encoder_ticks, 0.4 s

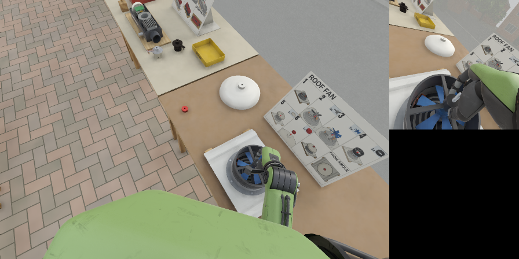R joints -18 2 116 -60 12, 388 -163 159, 2 9 -100, 99 -15 1, 14, tips 9 26 124, 22 64 125, 6 45 70, -10 42 62. Torso joints 912. Base. Camera 112 16 867, 44 12 -89, 26 -96 0
1843,2072,3364,1365,2181,14,9,26,124,22,64,125,6,45,70,-10,42,62,912,0,0,2048

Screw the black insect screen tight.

1843,2071,3365,1363,2181,15,1,27,124,29,66,125,6,45,69,-10,42,62,912,0,0,2048
